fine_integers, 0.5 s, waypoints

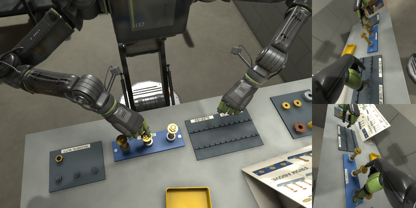R 436 -138 145, 1 2 -100, 61 79 2, 70, tips 15 -12 123, 15 103 125, 6 43 74, -10 40 66, -22 39 59. L 420 205 123, 0 0 -100, -50 87 0, 19, tips 15 -23 124, 15 -71 125, 6 -43 74, -10 -40 65, -21 -39 60. Base. Camera 693 -129 786, -46 12 -88, 23 97 1
43633,-13835,14475,10152,29687,341,6996,1502,-1206,12269,1478,10251,12462,633,4328,7425,-1021,4026,6580,-2170,3892,5947,41953,20463,12305,-8138,30328,16,1867,1504,-2332,12411,1537,-7058,12504,609,-4340,7371,-963,-4049,6548,-2107,-3876,5957,0,0,0

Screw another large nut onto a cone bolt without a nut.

40406,-15592,13995,10267,29737,-17,5782,1573,-1219,12329,1478,9951,12562,610,4310,7409,-1027,4018,6583,-2141,3895,5951,41990,20427,12301,-8136,30324,22,1887,1517,-2327,12413,1487,-7081,12494,600,-4357,7400,-965,-4043,6524,-2080,-3879,5962,-2,3,2
